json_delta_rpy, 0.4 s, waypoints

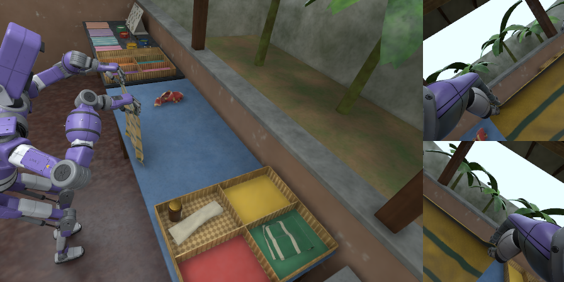R 559 -153 378, 49 9 -87, 86 15 49, 0, tips 16 39 123, 21 54 125, 4 54 124, -13 50 121. L 561 133 379, 48 -9 -87, -86 16 -49, 0, tips 15 -39 125, 24 -50 126, 4 -50 126, -13 -47 121. Base. Camera 406 -1084 1025, 41 63 -66, 89 -45 11

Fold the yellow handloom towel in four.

{"right": {"position": {"x": 31.0, "y": -0.2, "z": -18.2}, "rotation": {"roll": -0.6, "pitch": 1.9, "yaw": 0.0}, "thumb": {"thumb_x": 1.1, "thumb_y": 13.0, "thumb_z": -5.0}, "index": {"index_x": -1.1, "index_y": -10.1, "index_z": -4.0}, "middle": {"middle_x": 0.3, "middle_y": -2.1, "middle_z": -1.3}, "ring": {"ring_x": 0.0, "ring_y": 0.8, "ring_z": 0.0}}, "left": {"position": {"x": 32.2, "y": 0.3, "z": -19.0}, "rotation": {"roll": 0.5, "pitch": 1.3, "yaw": 0.0}, "thumb": {"thumb_x": 1.7, "thumb_y": -19.7, "thumb_z": -7.3}, "index": {"index_x": -4.0, "index_y": 12.4, "index_z": -5.3}, "middle": {"middle_x": 0.6, "middle_y": 6.7, "middle_z": -3.6}, "ring": {"ring_x": 0.0, "ring_y": 0.1, "ring_z": -0.1}}}
